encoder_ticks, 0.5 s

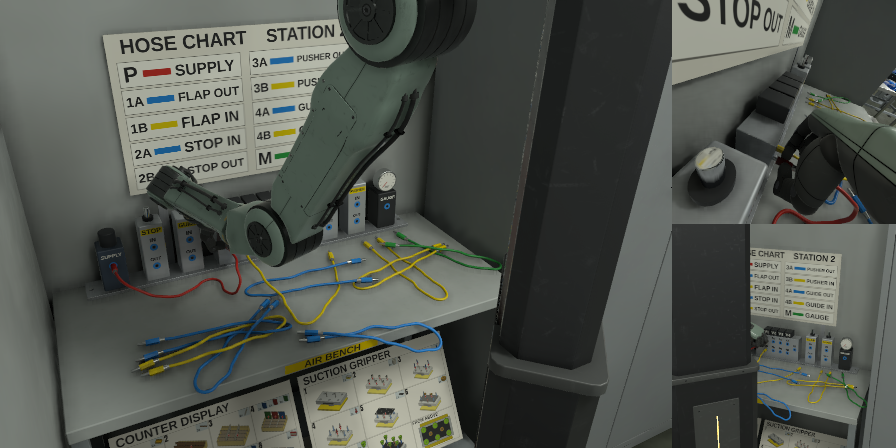R joints 26 26 64 -41 -89 116, 550 -392 62, 20 -22 -95, -72 -69 1, 0, tips 21 43 128, 25 67 131, 8 54 76, -14 52 67. Torso joints 761. Base. Camera -57 642 733, 28 -84 -46, -95 -32 0
2343,2348,2778,1583,1030,3368,0,21,43,128,25,67,131,8,54,76,-14,52,67,761,0,0,2048

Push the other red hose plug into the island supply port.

2346,2393,2703,1583,1054,3384,0,26,69,112,31,43,113,8,54,76,-14,52,67,761,0,0,2048
